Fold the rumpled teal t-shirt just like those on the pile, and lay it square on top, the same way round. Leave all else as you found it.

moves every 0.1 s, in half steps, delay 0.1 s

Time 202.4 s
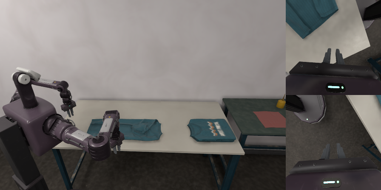C530 R450745469500600500565500576021e446662398 L338744573500600500435500424016e267654573

hold
hold
hold
hold
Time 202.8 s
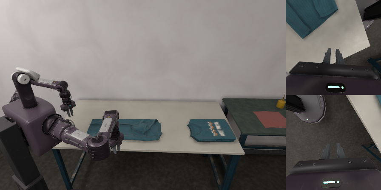C530 R450744469500600500565500576021e446662398 L337744573500600500435501424016e267654573

hold
L504504507500506500535
L513512518502514499500
L523520528503522501500
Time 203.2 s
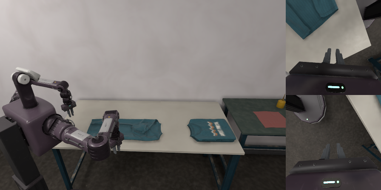C530 R450744469500600500565500576021e446662398 L338745574500600500433501426016e267654573

L532524535503528501500
L536524539503530501500
L536524539503530501500
L533524538503528501500
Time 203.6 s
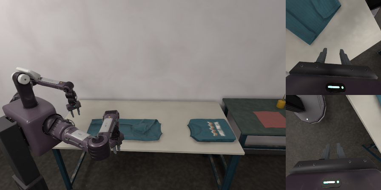C530 R450744469500600500565500576021e446662398 L346751583500600502419501442049e276655576

L531524538503528501500e552500507
L533526537504530500500
L537528536504530500500
L536528539503530501500
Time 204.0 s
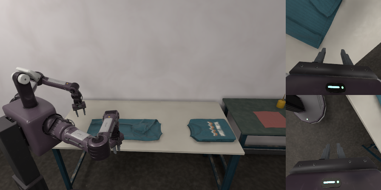C530 R450744469500600500565500576021e445662398 L354757591499600504408501462051e286656577

L534524540503530501500
L533524541504530500500
L533524541504528500500
L533524538503528501500
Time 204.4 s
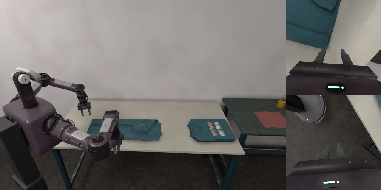C530 R450744469500600500565500576021e445662398 L362763600500600506401501484051e297658578

L535522537503528501500
L527518531504524500500
L516512521504516500500e526522497
L505508509502508499500
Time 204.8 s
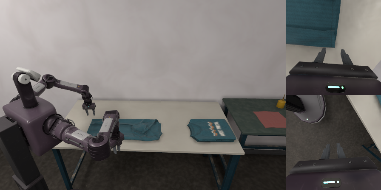C530 R450744469500600500565500576021e445662398 L370768608500600509400500504051e308663577

hold
hold
L497498499500500500500
hold
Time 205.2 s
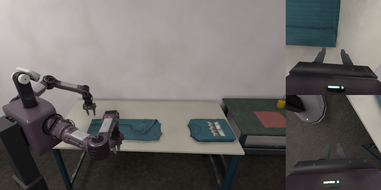C530 R450744469500600500565500576021e445661397 L370768609501600509400500505051e308664577

hold
hold
R496500500
R492502507501504502500
R488508516505508504500
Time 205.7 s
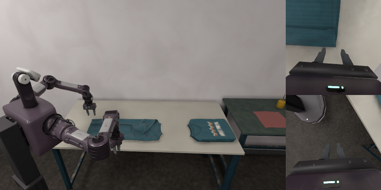C530 R450745469500600500565500576021e446662398 L370768609501600509400500505051e309664577

R484512525506510506500
R478516533505514509500
R471520542506516510500
R465524552508518514500
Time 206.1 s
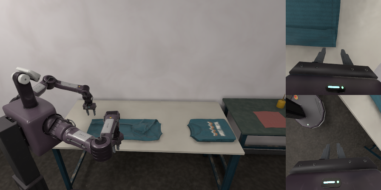C530 R447747475495600504571501570021e448667400 L370768609501600509400500505051e309664577

R460524560509520516500e521554541
R453526566506522515500e522552550
R446524575504524516500e522552563
R436524581504524519500e519554570
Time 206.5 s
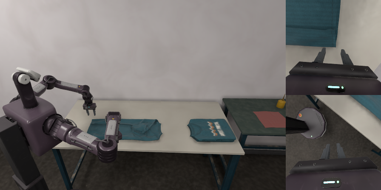C530 R437754490484598511582507557021e453680412 L370768609500600509400500505051e308664577

R429522582501522518500e517552573
R423520583498522517500e513548587
R417516584497522515500e509540596
R412512580495520515500e503532602
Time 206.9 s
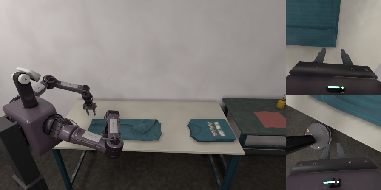C530 R422759509473595515589519542021e456690430 L370768609500600509400500505051e308664577

R410510577493518511500e497524608
R407510571492518507500e491518609
R409508566490518503500e486506612
R414506559490516499500e478496611
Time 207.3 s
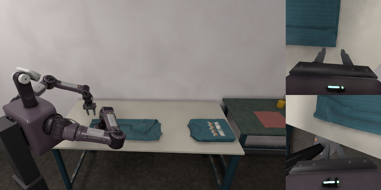C530 R402762526468594513592528527021e455694454 L370768609500600509400500505051e308664577

R417506552491516496500e470488609
R424508544492516493500e465480603
R432508539493514488500e461476596
R440508532495514487500e457472589
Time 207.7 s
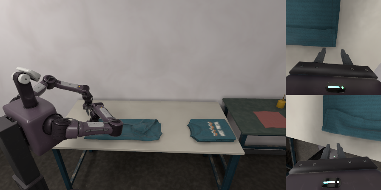C530 R385764538473596509596525514021e447690477 L370768609501600509400500505051e308664577

R447510528497514486500e455470579
R458508527498514485500e453468571
R466506522500512484500e454468561
R474506519503512485500e455472551
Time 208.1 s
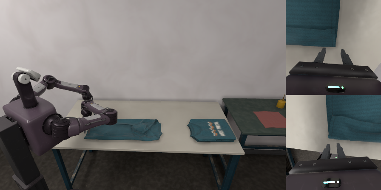C530 R375766544484598509599516504021e440685489 L370768609501600509400500505051e308664577

R480506518504510486500e461474541
R486504515505508488500e463474535
R488502511505508488500e468480528
R493502508504506491500e473482522
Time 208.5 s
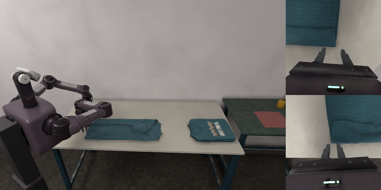C530 R370768549497599512600504496021e429677501 L370768609501600508400500505051e308663577

R496502505503504494500
hold
R500498500
hold
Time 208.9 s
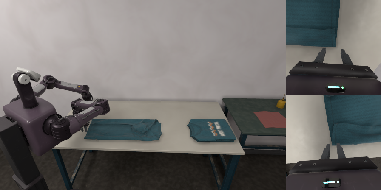C530 R369768550501599513600500493021e427676503 L370768609501600508400500505051e308664577

hold
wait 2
R500498496
R501498495
hold
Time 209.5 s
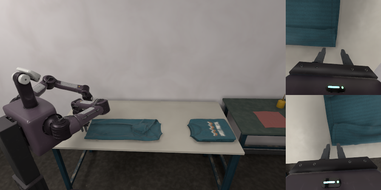C530 R369768550501599513600500493021e427676503 L370768609501600508400500505051e308664577

hold
hold
R502508499499500498526 L500506496499500498503
R503518501498500497500 L500516493496500498500
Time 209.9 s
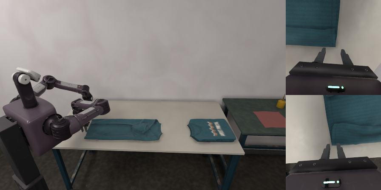C530 R369769550501599513600500493021e426676503 L370769609501600508400501505051e308664577

R501530502495500496500 L502530492495500496500
R503538505493502495500 L505538493494500494500
R505542504492502493500 L504542491493500495495
R504540502493500492500 L503540489493500495500
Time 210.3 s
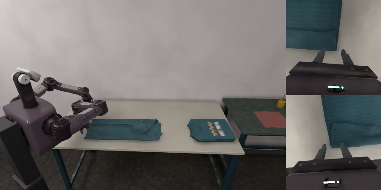C530 R370776551505600509600496493047e423679505 L370776608504600504400504505054e308668577

R504532502495500496500e475512509 L503532489494500494500
R503522501498500497500e480504509 L502520492497500495500
R502510499e489506504 L500508493
R501502497500500500500e495502503
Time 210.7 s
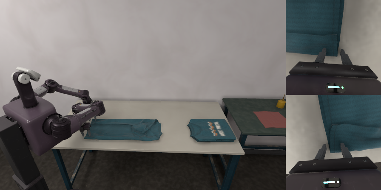C530 R370783552509599505599492493047e417683507 L371783606508600500400508505048e308673577

Re498500501 L501498497500500500500
L499498498
hold
R499498498
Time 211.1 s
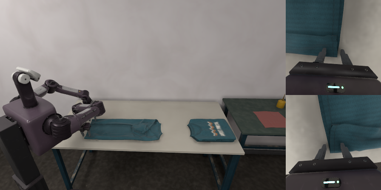C530 R370783552508600505599492493047e417682507 L371783606508600500400508505048e308673577

hold
L501498497
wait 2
R501500497 L501500497
R501502497 L501502497
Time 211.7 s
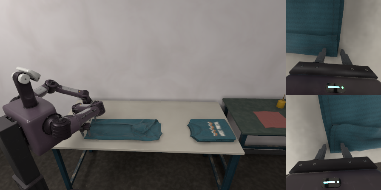C530 R370783552508600505599492493047e417682507 L371783606508600500400508505048e308673577

R499506498 L500506496
R499508498 L500508496
R498508497 L501510497
R498508497499500498500 L501510497
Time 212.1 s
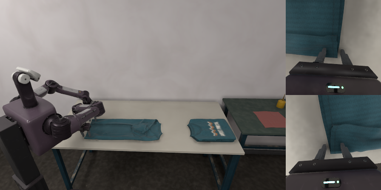C530 R370784553508600505599492493047e416683507 L371784606508600500400508505048e309674577

R501508497 L501508497
R501506497 L499504498
hold
hold
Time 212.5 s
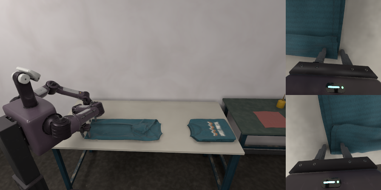C530 R370786553509599504599491493047e415684508 L371786606508600500400508505048e310676576

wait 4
R502498499
hold
hold
hold
R501500497 L500500496
R501502497 L500502496
R501504497
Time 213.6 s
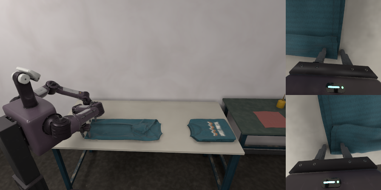C530 R370786553509599504599491493047e415684508 L371786606508600500400508505048e310676576

R501504497 L500504496
R501506497
hold
R501504497
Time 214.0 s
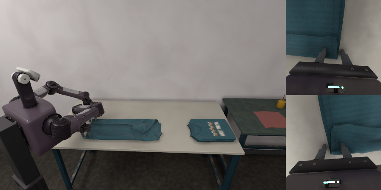C530 R370786553509600505599492493047e415685508 L371786606508600500400508505048e310676576

R501504497500500500500 L500506496
hold
L500504496
hold
hold
R501504497500500500477 L500504496500500500476
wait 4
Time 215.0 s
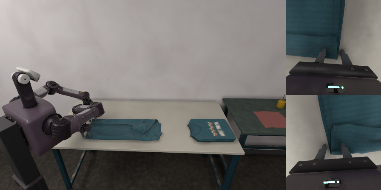C530 R370786553508600504599492493033e415685508 L372786606508600500400508505033e310676576

L496504498498500501500
R498504497500500500497
hold
hold
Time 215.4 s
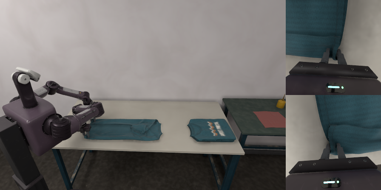C530 R370786553509599504599491493022e415685508 L372786606508600499400508505024e310676576

L496506498
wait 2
R499504498501500502490 L496506498501500502490
R498504497501500502490 L496504498501500502490
R498504497499500503490 L496504498501500502490
L496504498499500503491
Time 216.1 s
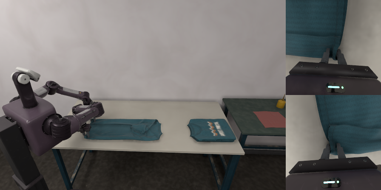C530 R370786553509599505599491493022e415685508 L372786606508600500401508505019e310676576

R499504498500500500493 L496506498499500503492
R498504497500500500493 L496504498500500500492
R498504497501500502493 L496504498500500500492
L496506498501500502495
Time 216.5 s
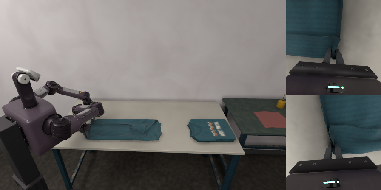C530 R370786553509600504599491493006e415685508 L372786606508600499400508506009e310676576

hold
L498504497
R501504497500500500490
hold
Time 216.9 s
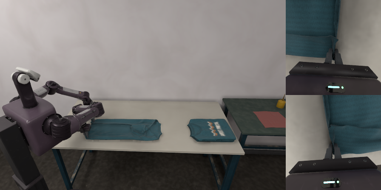C530 R370786553508600505599492493004e415685508 L372786606508600500400508506005e310676576

L495504496
hold
R501502497
hold
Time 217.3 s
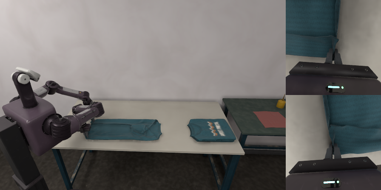C530 R370786553509600505599492493004e415685508 L371786606508600500400508506006e310676576

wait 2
R504492495 L500494496
R508478493503500501500 L502482496501500502500
R515462494504500500500 L507468496504498500500
R519452494506500499500 L514456497506498499500
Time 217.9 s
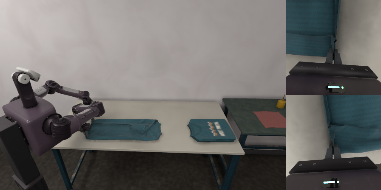C530 R371784553509599505599492493004e417683507 L372784606508600500400508506004e309674577

R520450495507500500500 L519448496506500499500
R522452494 L520450495505500501500
R525452495504500502500 L526450497505500504500
R527452494502500503500 L530452497505500504500
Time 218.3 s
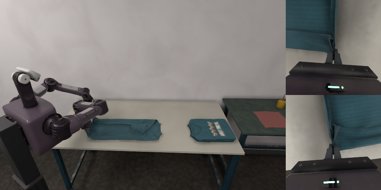C530 R376772552508599510599492493004e426676503 L376773606508600505400507505004e310668576

R531452494501500506500e534468478 L532452496505500504500
R534454495 L530454497506500506500
R534456495502500503500 L530456497506500506500
R533458493503500505500e531470473 L535458496505500504500
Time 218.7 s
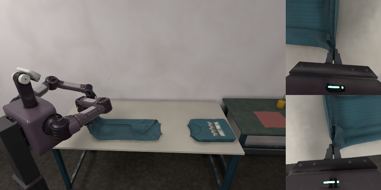C530 R382763551505599511600495493004e432671499 L382764606504600508400504505004e315664575

R534462492503500505500e528460472 L538462494505500504500
R537466493502500503500e527466471 L540466493506500503500
R531474494500500504500e524482473 L532474496
R521478497e515492482 L522476499504498502500
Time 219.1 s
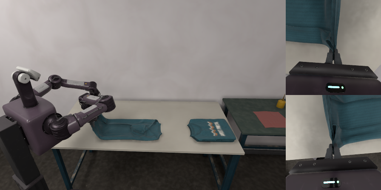C530 R391754550502599513600499493004e440662491 L392755605501599512400501505004e326661570

R511490499e508496491 L509488500
Re502500499
hold
R499498498
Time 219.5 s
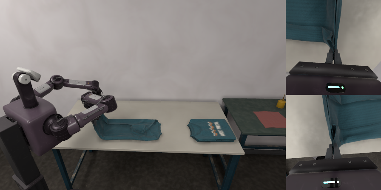C530 R393752550501599513600500493004e441662490 L394753605500599513400499505004e328660568

hold
hold
hold
L497498495
